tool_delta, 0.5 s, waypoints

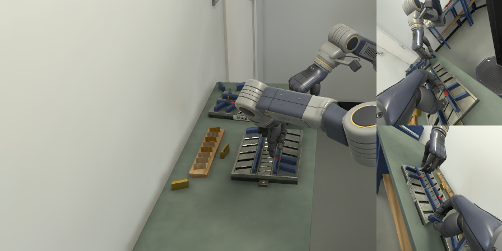R 279 680 1379, -10 99 5, -93 -8 -36, 5, tips 15 36 124, 24 56 125, 6 57 125, -10 43 56, -22 42 51. L 172 684 1188, 0 100 10, -45 9 -89, 20, tips 15 -29 125, 24 -63 125, 7 -64 126, -10 -41 64, -22 -40 57. Base. Camera 759, -4 45 89, 100 8 0

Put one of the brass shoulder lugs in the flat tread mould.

R508522499495499457495t501511497i499495498m499495498r500500500l500500500 L410577503497490464499t500499500i500500501m500500500r500501502l501500502 B500500500
